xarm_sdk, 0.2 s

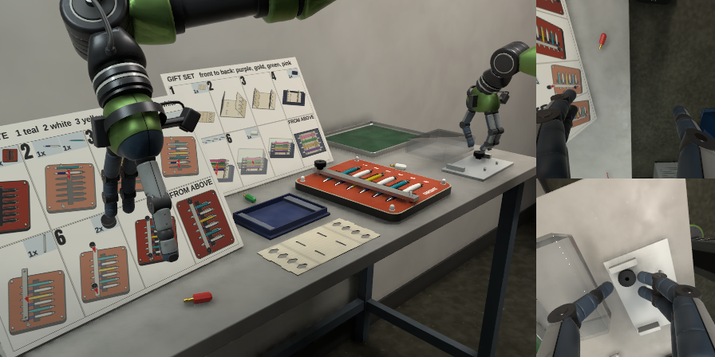R 449 -192 50, -5 1 -100, -99 12 5, 32, tips 0 -25 145, 12 24 146, -12 24 147. L 223 843 187, -1 0 -100, -100 2 1, 126, tips 0 75 145, 12 -74 147, -12 -74 147. Base. Camera -320 1050 449, 76 -55 -34, -58 -81 -1
right.set_servo_cartesian([449.3, -192.3, 49.6, 177.1, 0.0, -97.0])
right.set_gripper_position(218)
right.move_thumb(0.0, -25.4, 145.4)
right.move_index(11.5, 24.1, 146.4)
right.move_middle(-11.5, 24.0, 146.6)
left.set_servo_cartesian([223.4, 842.6, 186.7, 179.7, 0.0, -90.9])
left.set_gripper_position(850)
left.move_thumb(0.0, 75.2, 145.4)
left.move_index(11.5, -74.1, 146.5)
left.move_middle(-11.5, -74.1, 146.5)
base.move(0.0, 0.0, 0.0)

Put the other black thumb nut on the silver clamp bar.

right.set_servo_cartesian([447.2, -194.0, 39.2, 177.7, 0.1, -98.0])
right.set_gripper_position(222)
right.move_thumb(0.0, -25.7, 145.4)
right.move_index(11.5, 24.3, 146.4)
right.move_middle(-11.5, 24.2, 146.5)
left.set_servo_cartesian([223.4, 842.5, 186.7, 179.7, 0.0, -90.9])
base.move(-0.2, 0.0, 0.0)
